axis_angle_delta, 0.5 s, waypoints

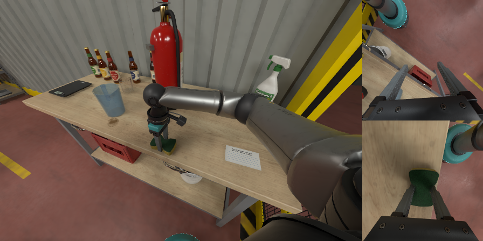R 402 -79 18, 0 0 -100, -71 71 0, 40. L 419 349 240, 0 0 -100, 0 100 0, 80. Camera 88 -32 424, 69 -28 -67, -38 -93 0

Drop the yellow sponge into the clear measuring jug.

right position: 0.1 -0.9 -0.2; rotation: 0.30 0.91 0.28 0.3; gripper: 3.8
left position: 0.0 0.0 0.0
